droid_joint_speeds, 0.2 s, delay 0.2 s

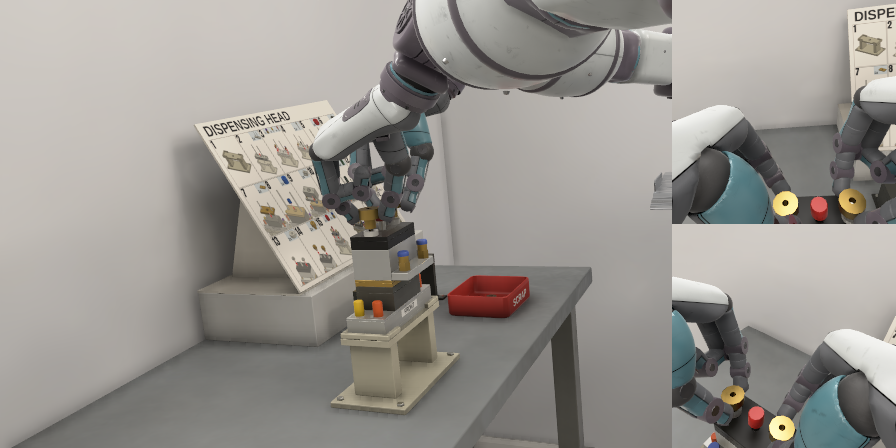R joints 133 15 -82 84 83 -59 55, 800 247 233, -18 36 -92, 90 44 0, 9, tips 21 37 153, 24 77 154, 9 54 86. L joints -5 117 48 112 78 -55 87, 783 319 234, 18 -36 -92, -89 -45 0, 8, tips 22 -38 153, 23 -78 154, 8 -55 87. Torso joints 278. Camera 199 1113 404, 61 -77 -18, -79 -60 -11

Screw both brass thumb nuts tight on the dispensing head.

[0.17, -0.15, -0.17, 0.20, -0.55, -0.59, 1.43, 1.00, 0.000, 0.000, 0.000, 0.000, 0.000, 0.000, 0.000, 0.000, -0.010, -0.36, -0.03, 0.33, -0.46, 1.27, 0.08, -2.06, 1.00, 0.000, 0.000, 0.000, 0.000, 0.000, 0.000, 0.000, 0.000, -0.010, 0.000]
